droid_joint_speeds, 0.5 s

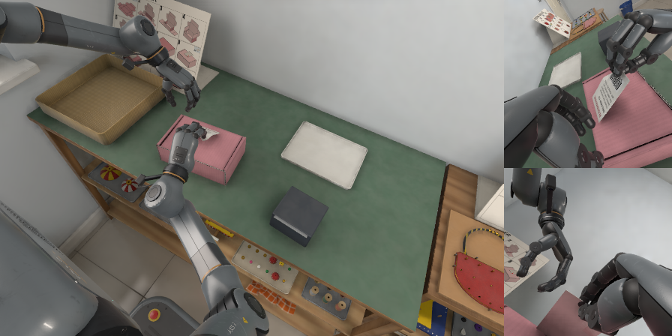R joints 28 7 -69 69 -87 -56 120, 548 174 144, 86 27 -44, 42 13 90, 0, tips 17 42 122, 24 53 124, 6 53 123, -12 45 119. L joints 76 66 -110 63 -18 53 89, 614 287 141, -8 -3 -100, -37 93 1, 31, tips 17 -23 123, 26 -71 124, 6 -70 124, -15 -71 121. Torso joints 736. Base. Camera 152 -253 773, 51 29 -81, 57 -82 7

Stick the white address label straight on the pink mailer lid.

[-0.10, 0.00, 0.00, 0.04, 0.10, 0.06, -0.10, 1.00, 0.000, 0.000, 0.000, 0.000, 0.000, 0.000, 0.000, 0.000, 0.000, 0.000, 0.000, 0.000, 0.00, 0.00, 0.00, 0.00, 0.00, 0.00, 0.00, 0.67, 0.000, 0.000, 0.000, 0.000, 0.000, 0.000, 0.000, 0.000, 0.000, 0.000, 0.000, 0.000, 0.000, 0.000, 0.000, 0.000]
